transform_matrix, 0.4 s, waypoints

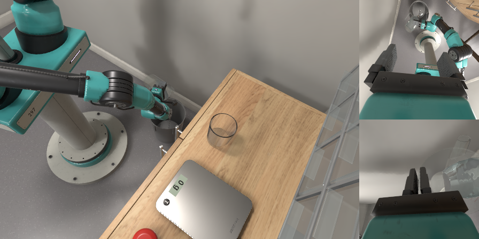R 456 317 493, 2 100 -6, 8 -6 -100, 9. L 547 287 1080, 0 0 -100, 0 -100 0, 94. Camera 729 -395 1419, -11 49 -87, 96 28 4
right matrix: 0.997 0.077 0.017 0.456 -0.012 -0.062 0.998 0.317 0.078 -0.995 -0.061 0.493; gripper: 0.009
left matrix: 1.000 -0.001 0.001 0.547 -0.001 -1.000 -0.002 0.287 0.001 0.002 -1.000 1.080; gripper: 0.094

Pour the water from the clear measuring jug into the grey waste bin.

right matrix: 0.993 -0.095 0.076 0.474 -0.069 0.075 0.995 0.306 -0.100 -0.993 0.068 0.511; gripper: 0.000
